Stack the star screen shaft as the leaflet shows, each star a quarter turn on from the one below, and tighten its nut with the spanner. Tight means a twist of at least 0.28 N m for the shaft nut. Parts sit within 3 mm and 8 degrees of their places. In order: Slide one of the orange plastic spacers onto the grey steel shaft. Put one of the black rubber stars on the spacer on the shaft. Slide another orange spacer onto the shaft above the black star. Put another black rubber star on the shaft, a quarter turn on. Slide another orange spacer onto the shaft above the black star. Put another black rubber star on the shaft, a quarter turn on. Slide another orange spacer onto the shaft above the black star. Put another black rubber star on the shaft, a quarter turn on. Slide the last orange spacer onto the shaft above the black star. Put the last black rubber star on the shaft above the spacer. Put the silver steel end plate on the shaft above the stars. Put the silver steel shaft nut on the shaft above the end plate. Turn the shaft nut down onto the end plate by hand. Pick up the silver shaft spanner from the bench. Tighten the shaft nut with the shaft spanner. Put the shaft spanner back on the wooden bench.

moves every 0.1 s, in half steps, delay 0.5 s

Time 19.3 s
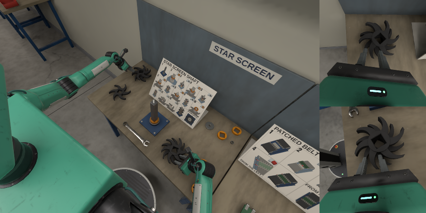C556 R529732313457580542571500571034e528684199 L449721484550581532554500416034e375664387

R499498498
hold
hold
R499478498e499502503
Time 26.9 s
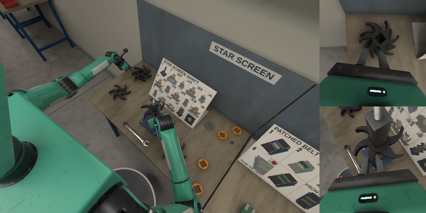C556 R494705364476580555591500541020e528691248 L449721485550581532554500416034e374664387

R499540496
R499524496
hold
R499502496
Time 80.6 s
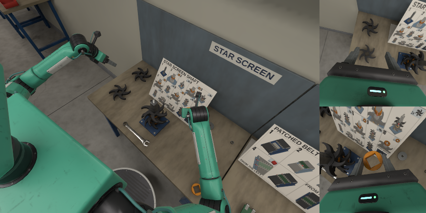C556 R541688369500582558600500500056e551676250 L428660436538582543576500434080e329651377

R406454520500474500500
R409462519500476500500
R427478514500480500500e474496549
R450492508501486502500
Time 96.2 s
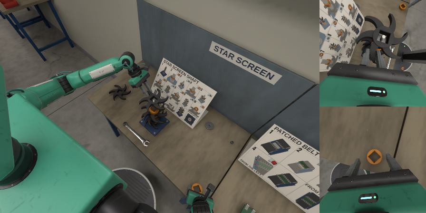C556 R551727273518586548593500464080e533644160 L487678389548581467443500418020e373660389

L497502497
hold
L499502498
hold
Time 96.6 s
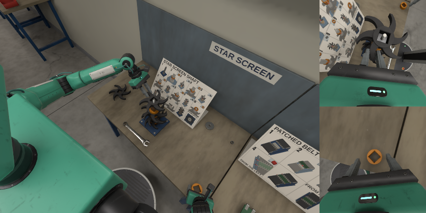C556 R551727273518586548593500464080e533644160 L487680389548581467443500418020e372661389

L500500500
L498500501
L496502499
hold
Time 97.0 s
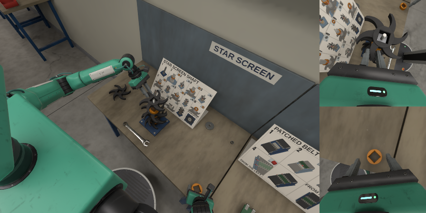C556 R551727273518586548593500464080e533644160 L487681389549581466443500418020e372661388

hold
hold
L497508499
L497522499
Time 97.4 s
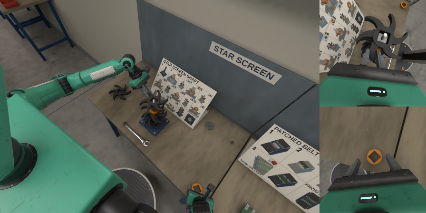C556 R551727273518586548593500464080e533644160 L487681389548581466443500418020e372661388

L497536499
L498542501
L498542501
L497538499
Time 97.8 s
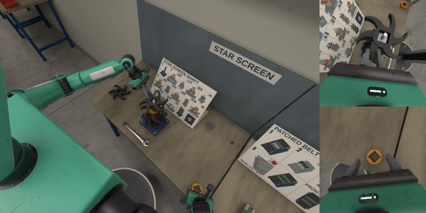C556 R551727273518586548593500464080e533644160 L487682389548581466443500418020e372661388

L497528499
L497516499
L497506499
hold
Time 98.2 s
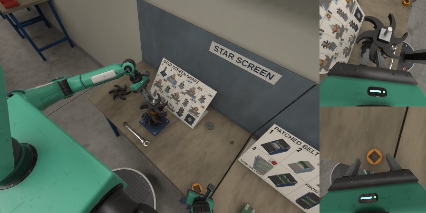C556 R551727273518586548593500464080e533644160 L487690389548581466443500418020e371663386

hold
L497500499500500500516
hold
hold
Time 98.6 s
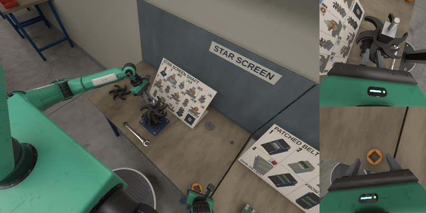C556 R551727273518586548593500464080e533644160 L487696389548581467443500418020e371665385

hold
hold
hold
R505514509 L491486505
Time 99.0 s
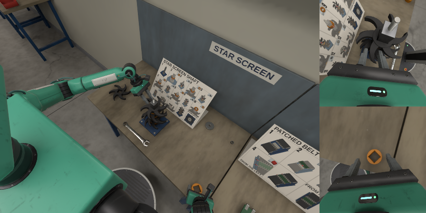C556 R551727273518586548593500464080e533644160 L487696389548581467443500418036e371665385

R509530516 L484474509
R509538514 L478462516
R504540507 L474456517
R501538504 L475460514
R498530501 L482472508
R497516499
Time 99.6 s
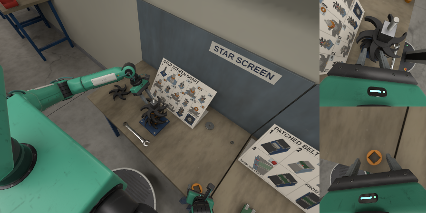C556 R552729274518586548593500464080e534645161 L486694389548581467443500418036e370665385

L496494501
hold
R497498499500500500460
hold
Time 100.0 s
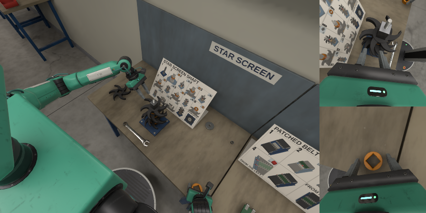C556 R553737276518586548593500464080e532652164 L481686392548581467443500418036e367661387

hold
hold
hold
hold
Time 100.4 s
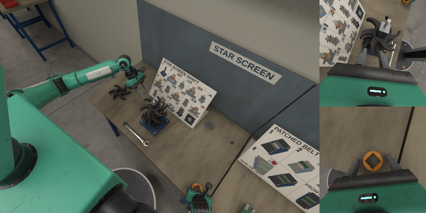C556 R553739276518586548593500464080e531654165 L481685393548581467443500418036e366661388

R498476501e512488498 L485508507502494499500
R496454506e520478496 L468516519503488501497
R483436526499496498500e525486506 L448526534501482502500
R468430550499490498500e526504521 L437534546500478500500
R460430570500488500500e527526537 L426542552500474500500
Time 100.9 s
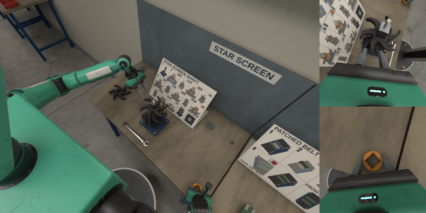C556 R553739276518586548593500464056e531654165 L481685393548581467443500418036e366661388

R455436582500488500500e524544553 L423544555501472502500
R452440585500486500500e521556565 L423544555501470502500
R452438585500486500500e520562573 L421544555501470502500
R452440585501486502500 L421544553501470502500
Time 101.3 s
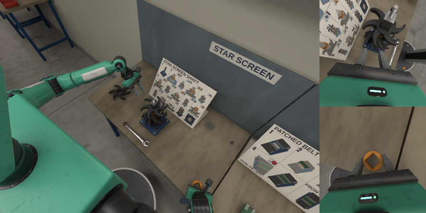C556 R551729280518586548594500466056e534651165 L473690398550582472451500413036e360660386

R450440586501486502500 L423544553500472500500
R450438586502486499500 L421544553500470500500
R450438586502486499500 L421544555501470502500
R452440583500486500500 L423544553501472502500
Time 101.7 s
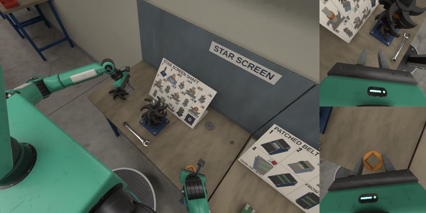C556 R541716297513586549597499475056e539659175 L457699410555582483471500404033e344658381

R454440585500486500500 L421544553501470502500
R454440585500486500500 L421544553501470502500
R452440585501486502500 L423542553501472502500
R452440583501486502500 L428540549501474502500
